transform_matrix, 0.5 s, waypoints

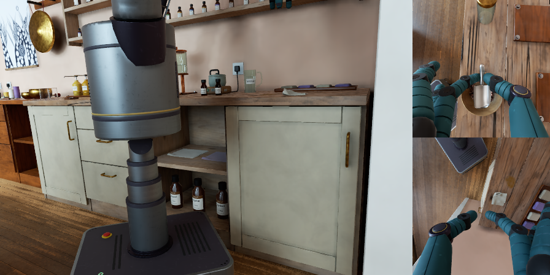R 616 -51 1302, -1 0 -100, 52 86 0, 21, tips 0 -26 232, 37 163 208, 0 23 235, -37 156 213. L 43 729 1013, -34 30 -89, 67 74 0, 6, tips 0 21 231, 37 -124 232, 0 -13 234, -37 -125 233. Camera -14 -1203 992, 24 95 -20, 97 -25 -5
right matrix: -0.856 0.516 -0.006 0.616 0.516 0.856 0.005 -0.051 0.008 0.001 -1.000 1.302; gripper: 0.021; thumb: 0.000 -0.026 0.232; index: 0.037 0.163 0.208; middle: 0.000 0.023 0.235; ring: -0.037 0.156 0.213
left matrix: -0.659 0.672 -0.338 0.043 0.600 0.741 0.302 0.729 0.453 -0.003 -0.892 1.013; gripper: 0.006; thumb: 0.000 0.021 0.231; index: 0.037 -0.124 0.232; middle: 0.000 -0.013 0.234; ring: -0.037 -0.125 0.233

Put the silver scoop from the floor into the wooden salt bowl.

right matrix: -0.856 0.516 -0.007 0.616 0.516 0.856 0.006 -0.051 0.009 0.001 -1.000 1.302; thumb: 0.000 -0.027 0.232; index: 0.037 0.165 0.207; middle: 0.000 0.024 0.235; ring: -0.037 0.164 0.206
left matrix: -0.658 0.673 -0.337 0.048 0.601 0.740 0.303 0.727 0.453 -0.003 -0.892 0.989; gripper: 0.000; thumb: 0.000 -0.002 0.221; middle: 0.000 0.020 0.216; ring: -0.037 -0.124 0.232
